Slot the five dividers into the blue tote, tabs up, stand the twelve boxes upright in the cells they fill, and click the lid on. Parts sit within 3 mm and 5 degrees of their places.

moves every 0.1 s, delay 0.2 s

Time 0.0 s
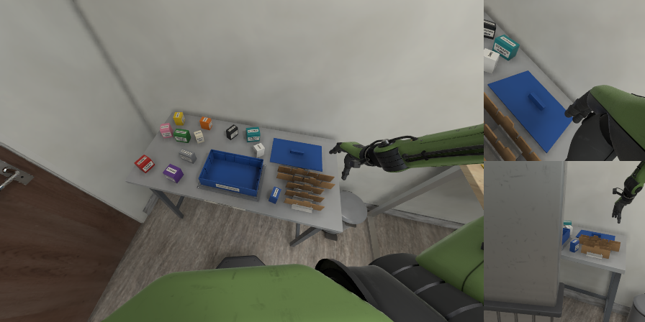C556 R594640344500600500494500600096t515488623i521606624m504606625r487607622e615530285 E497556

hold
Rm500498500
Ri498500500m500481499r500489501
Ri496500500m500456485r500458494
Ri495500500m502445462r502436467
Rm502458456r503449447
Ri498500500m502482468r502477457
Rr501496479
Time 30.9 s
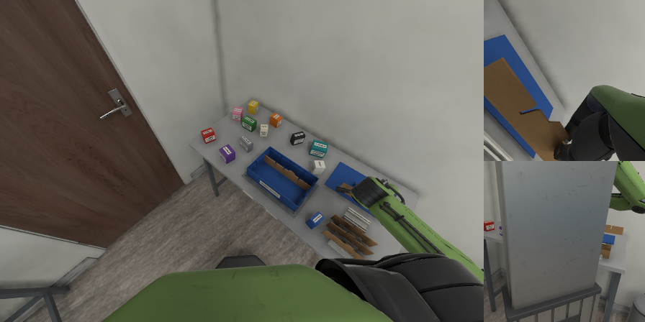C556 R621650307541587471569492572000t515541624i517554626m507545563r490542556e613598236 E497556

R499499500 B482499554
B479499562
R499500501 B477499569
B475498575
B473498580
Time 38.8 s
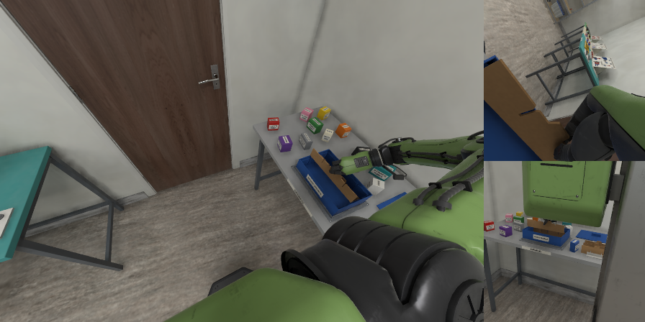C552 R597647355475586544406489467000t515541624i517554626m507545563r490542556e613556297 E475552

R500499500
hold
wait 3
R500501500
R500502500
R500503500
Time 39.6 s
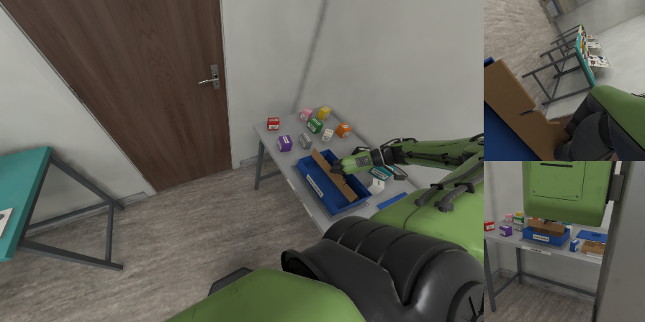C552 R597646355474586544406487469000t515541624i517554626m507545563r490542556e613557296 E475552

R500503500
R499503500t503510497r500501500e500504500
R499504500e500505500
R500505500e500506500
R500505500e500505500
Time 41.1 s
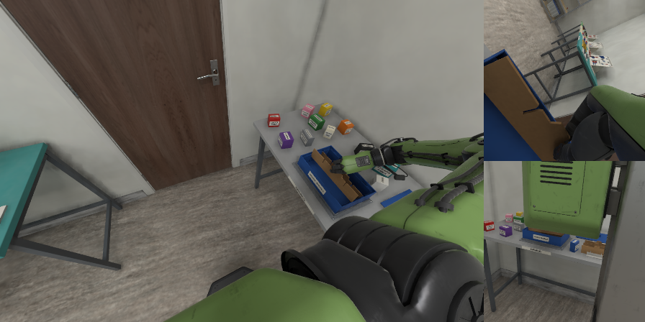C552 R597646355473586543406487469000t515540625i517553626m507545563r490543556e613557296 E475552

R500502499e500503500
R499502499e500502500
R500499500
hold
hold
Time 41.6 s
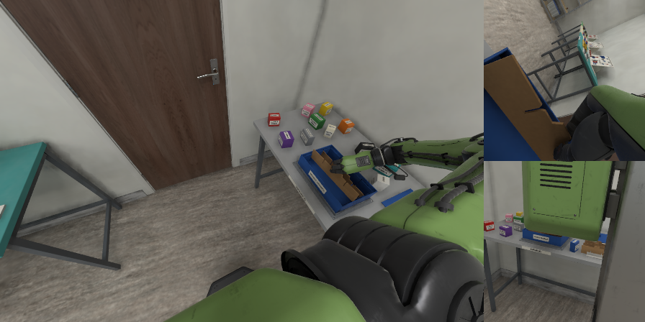C552 R597646355473586543406487469000t515540625i517553626m507545563r490543556e613557296 E475552

hold
hold
R500499499
R500493499e500493500
R499485499e500485500
R499478500e500479500
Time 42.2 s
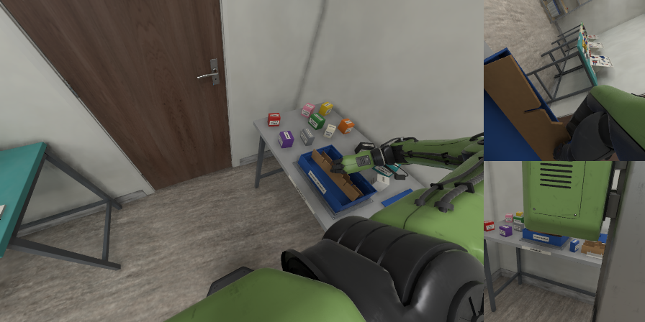C552 R597646355473586543406486469000t515540625i517553626m507545563r490543556e613557296 E475552

R499477500e500477500
R499482499e500482500
R500490499e500490500
hold
hold
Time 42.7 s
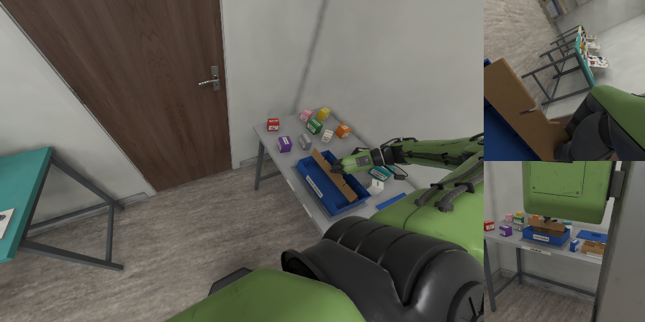C552 R597646355473586543406487469000t515540625i517553626m507545563r490543556e613557296 E475552

hold
hold
R499501500501499499500
R499503499502498498500t501511496
R499503499
hold
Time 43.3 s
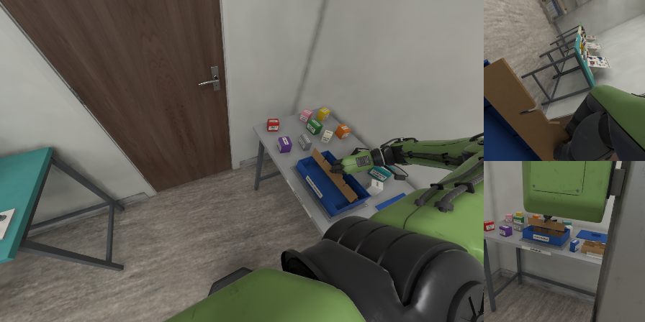C552 R597646355474586544406487469000t515540625i517553626m507545563r490543556e613557296 E475552

hold
R500500500500501500500
R501499501499502501500
hold
R500499500
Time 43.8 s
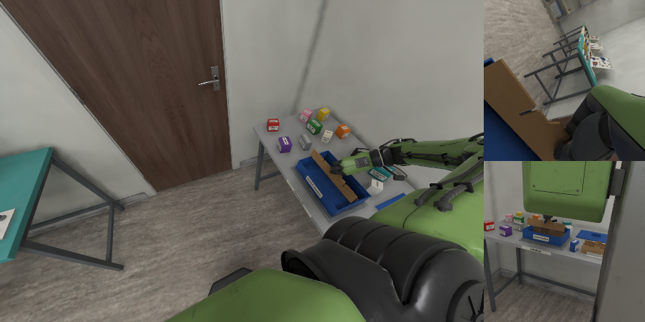C552 R597647355474586545406488468000t515541624i517553626m507545563r490543556e613557296 E475552

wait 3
R500501500
hold
R500502500
R500502500
R500503500
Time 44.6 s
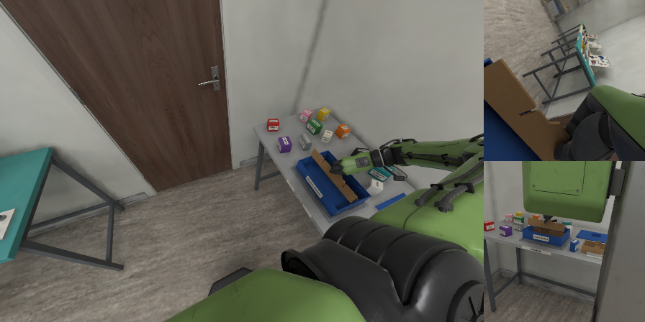C552 R597647355474586544406488469000t515541624i517553626m507545563r490543556e613557296 E475552

R499503500
R499504500
R500504500
R500504500
R500504501e500504501
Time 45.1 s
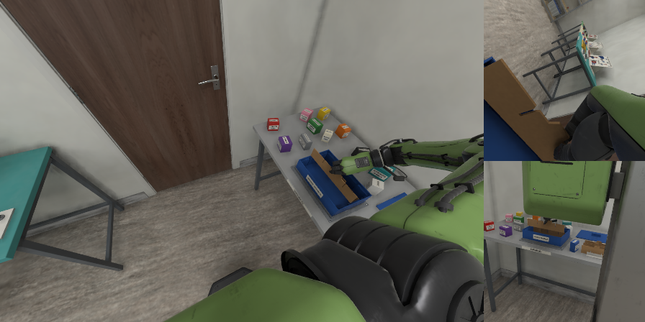C552 R597647355474586544406488469000t515541624i517553626m507545563r490543556e613557296 E475552

R500505500e500505500
R500505500e500506500
R500505500e500504500
R499505500e500505500
R499505500e500505500
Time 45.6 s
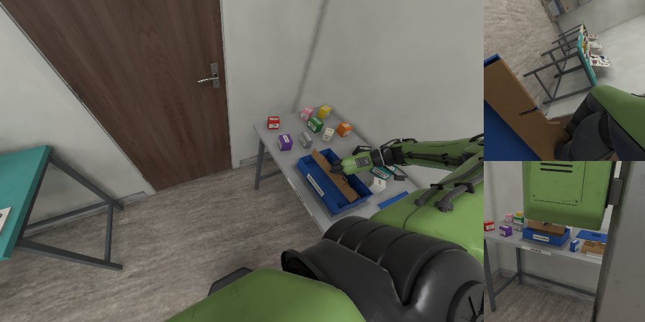C552 R597647355474586544406488469000t515541624i517553626m507545563r490543556e613557296 E475552

R500505500e500505500
R500505500e500505500
R500505500e500504500
R500504500e500504500
R500504500e500504500
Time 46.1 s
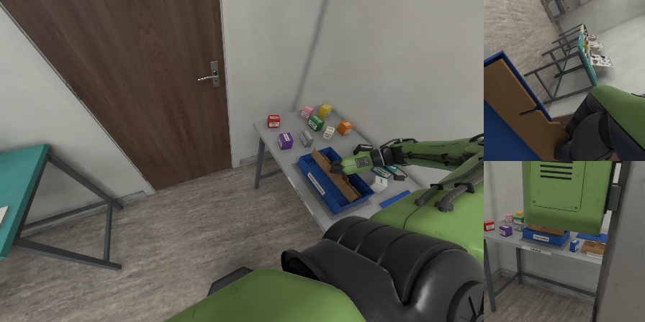C552 R597647355474586544406488469000t515541624i517553626m507545563r490543556e613557296 E475552

R500504500e500503500
R499503500
R499503500
hold
R500502500
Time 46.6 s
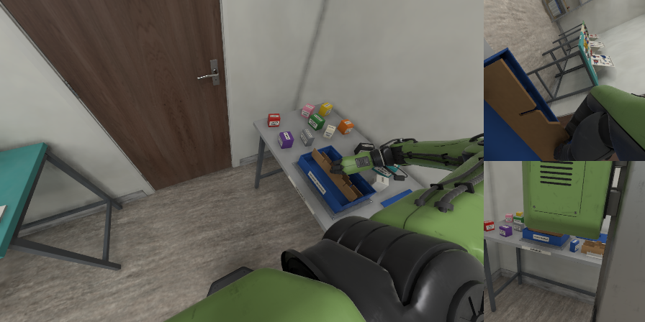C552 R597647355474586544406488469000t515541624i517553626m507545563r490543556e613557296 E475552

hold
hold
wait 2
R500503500e500503500
R500510500e500510500
R500518500e500518500
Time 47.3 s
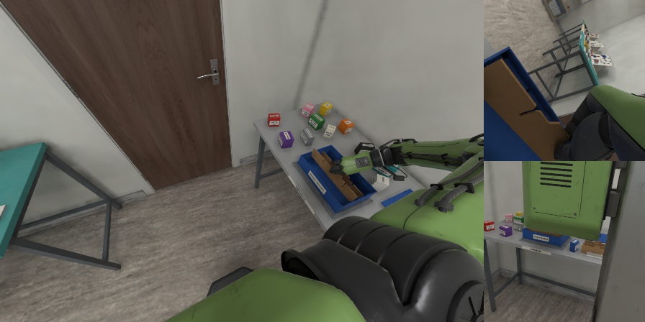C552 R597647355474586544406488469000t515541624i517553626m507545563r490543556e613557296 E475552

R500523500e500522500
R500522501e500522500
R500517501e500517501
hold
hold
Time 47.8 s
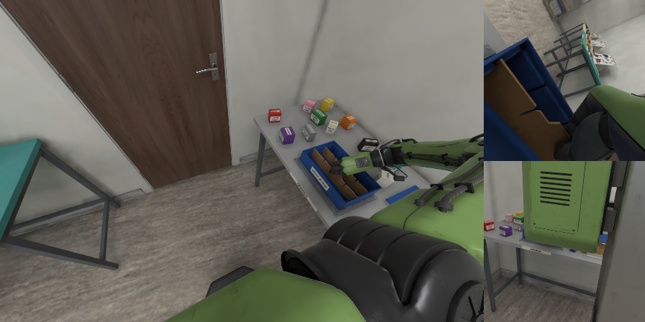C552 R597647355474586544406488469000t515541624i517553626m507545563r490543556e613558296 E475552

Rt503510496
hold
hold
Rt501506498i501494498
Rt499500500i500501500
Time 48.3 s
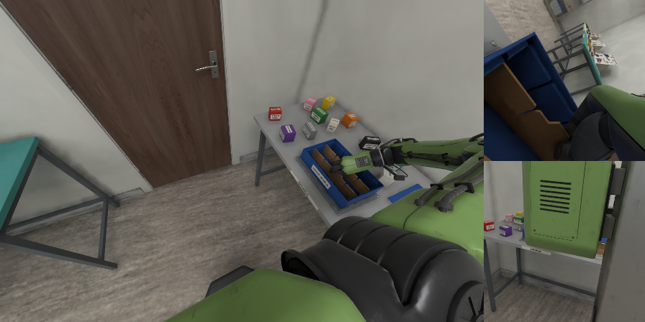C552 R597647356474586544406488469000t515540624i517553626m507545563r490543556e613557296 E475552

Rt500499500i500502500
Rt500498500i500503500
Rt500496500i499503500
Rt500495500i499505500m500500502r500499502
Rm500499505r500499505
Rm500499504r500499505
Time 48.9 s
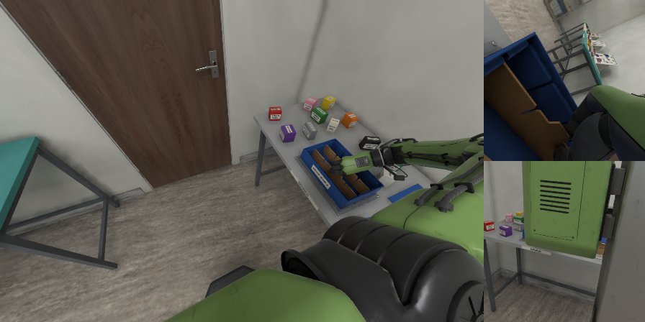C552 R597647355474586544406488469000t515536624i516558626m507545564r490543556e613557296 E475552

Rm500499507r500499505
Rr500499505
Rm500500505r500499504
Rr500499503
Rm500500502
